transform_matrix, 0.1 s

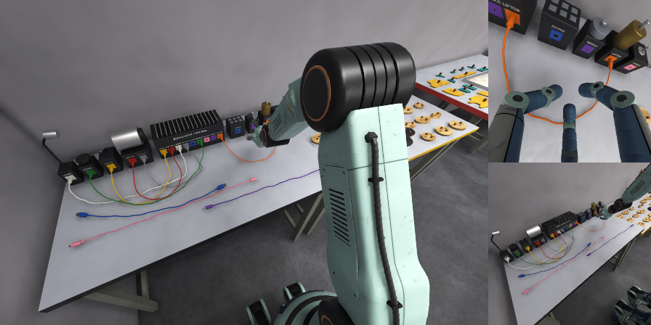R 626 -114 128, 74 -14 -66, -17 -98 2, 25, tips 0 -19 147, 20 11 147, -17 9 147. Base. Camera 47 181 681, 62 -24 -75, -36 -93 0
matrix: 0.654 -0.172 0.736 0.626 -0.100 -0.985 -0.141 -0.114 0.749 0.018 -0.662 0.128; gripper: 0.025; thumb: 0.000 -0.019 0.147; index: 0.020 0.011 0.147; middle: -0.017 0.009 0.147
base: 0.000 0.000 0.000

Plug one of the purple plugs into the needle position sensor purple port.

matrix: 0.684 -0.280 0.674 0.609 -0.227 -0.959 -0.168 -0.140 0.693 -0.038 -0.720 0.127; middle: -0.017 0.009 0.148
